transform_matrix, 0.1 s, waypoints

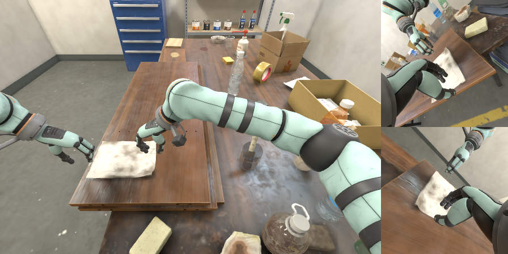R 523 101 105, 0 0 -100, 17 98 0, 25, tips 13 22 104, 18 58 105, 3 60 105. L 494 299 103, -1 0 -100, -17 98 0, 31, tips 13 -19 105, 17 -67 106, 4 -59 106. Camera 218 0 482, 73 -2 -69, -2 -100 1
right matrix: -0.985 0.173 -0.004 0.523 0.173 0.985 -0.004 0.101 0.003 -0.005 -1.000 0.105; gripper: 0.025; thumb: 0.013 0.022 0.104; index: 0.018 0.058 0.105; middle: 0.003 0.060 0.105
left matrix: -0.985 -0.174 -0.007 0.494 -0.174 0.985 -0.001 0.299 0.007 0.000 -1.000 0.103; gripper: 0.031; thumb: 0.013 -0.019 0.105; index: 0.017 -0.067 0.106; middle: 0.004 -0.059 0.106

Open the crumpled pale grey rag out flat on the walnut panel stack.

right matrix: -0.983 0.183 0.003 0.543 0.183 0.983 -0.002 0.111 -0.003 -0.001 -1.000 0.106; gripper: 0.019; thumb: 0.013 0.024 0.103; index: 0.018 0.057 0.105; middle: 0.004 0.060 0.104
left matrix: -0.983 -0.185 0.001 0.518 -0.185 0.983 -0.004 0.291 0.000 -0.004 -1.000 0.107; gripper: 0.029; thumb: 0.013 -0.020 0.104; index: 0.017 -0.066 0.105
